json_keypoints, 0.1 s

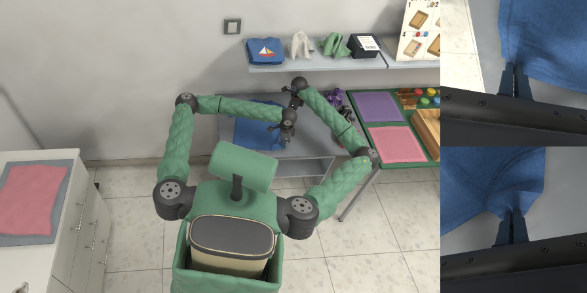R 855 -276 774, 0 -7 -100, 93 -35 2, 3. L 627 -225 764, 1 -7 -100, 100 4 1, 4. Base. Camera -489 7 2120, 61 6 -79, 14 -99 3
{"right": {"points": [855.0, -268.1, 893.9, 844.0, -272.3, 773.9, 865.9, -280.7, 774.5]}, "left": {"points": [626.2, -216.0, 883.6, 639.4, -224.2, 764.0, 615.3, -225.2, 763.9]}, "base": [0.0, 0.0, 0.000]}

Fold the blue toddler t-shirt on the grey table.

{"right": {"points": [854.6, -251.9, 908.4, 843.9, -262.8, 788.9, 865.4, -269.3, 789.7]}, "left": {"points": [626.7, -206.1, 892.4, 638.4, -220.1, 773.3, 616.2, -221.1, 773.3]}, "base": [-0.1, 0.0, 0.000]}
